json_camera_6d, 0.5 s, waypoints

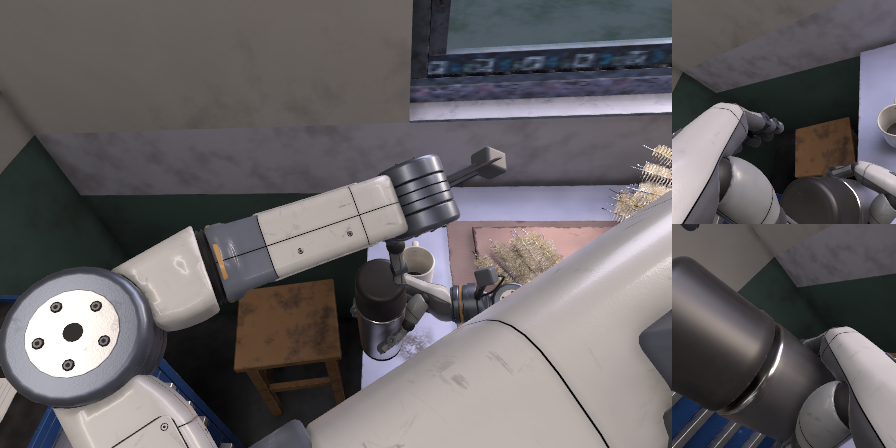R 50 157 691, -82 57 -5, -48 -63 61, 55, tips -2 5 123, 21 73 124, 4 76 126, -12 84 122, -27 99 105. L 52 31 581, 10 65 76, 48 64 -61, 96, tips 15 13 122, 21 -106 124, 4 -107 125, -13 -107 122, -28 -101 104. Camera 830, -10 -66 -74
{"right": {"position": [0.050, 0.157, 0.691], "rotation": [-0.315, -0.526, -0.790, -0.479, -0.630, 0.611], "gripper": 0.055, "thumb": [-0.002, 0.005, 0.123], "index": [0.021, 0.073, 0.124], "middle": [0.004, 0.076, 0.126], "ring": [-0.012, 0.084, 0.122], "little": [-0.027, 0.099, 0.105]}, "left": {"position": [0.052, 0.031, 0.581], "rotation": [0.874, -0.421, 0.243, 0.475, 0.635, -0.609], "gripper": 0.096, "thumb": [0.015, 0.013, 0.122], "index": [0.021, -0.106, 0.124], "middle": [0.004, -0.107, 0.125], "ring": [-0.013, -0.107, 0.122], "little": [-0.028, -0.101, 0.104]}}

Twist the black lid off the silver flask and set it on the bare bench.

{"right": {"position": [0.056, 0.159, 0.687], "rotation": [-0.295, -0.532, -0.794, -0.704, -0.441, 0.557], "gripper": 0.039, "thumb": [0.004, 0.046, 0.121], "index": [0.021, 0.051, 0.119], "middle": [0.004, 0.063, 0.121], "ring": [-0.012, 0.079, 0.122], "little": [-0.025, 0.094, 0.108]}, "left": {"position": [0.053, 0.031, 0.577], "rotation": [0.956, 0.150, -0.251, -0.276, 0.744, -0.609], "gripper": 0.096, "thumb": [0.015, 0.013, 0.122], "index": [0.021, -0.106, 0.124], "middle": [0.004, -0.107, 0.125], "ring": [-0.013, -0.107, 0.122], "little": [-0.028, -0.104, 0.102]}}
